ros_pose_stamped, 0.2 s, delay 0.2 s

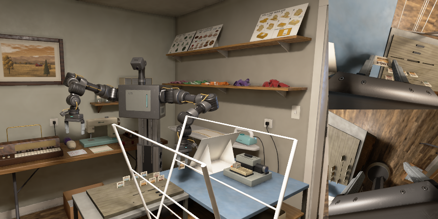R 580 -255 1146, 0 0 -100, 0 -100 0, 110. L 439 439 964, 3 -3 -100, 78 -62 4, 49. Base. Camera 1836 760 1502, -94 -30 -14, -30 95 0
right_pose: {position: {x: 0.5798, y: -0.2553, z: 1.1456}, orientation: {x: -1.000, y: 0.000, z: 0.001, w: 0.000}}
right_gripper: {position: 0.1100}
left_pose: {position: {x: 0.4389, y: 0.4387, z: 0.9641}, orientation: {x: 0.901, y: 0.433, z: 0.007, w: 0.020}}
left_gripper: {position: 0.0491}
base: {forward: 0.0000, left: 0.0000, turn_left: 0.000}

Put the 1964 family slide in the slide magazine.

right_pose: {position: {x: 0.5798, y: -0.2556, z: 1.1457}, orientation: {x: -1.000, y: 0.000, z: 0.001, w: 0.000}}
left_pose: {position: {x: 0.4066, y: 0.5403, z: 0.9646}, orientation: {x: 0.900, y: 0.436, z: 0.011, w: 0.020}}
left_gripper: {position: 0.0453}
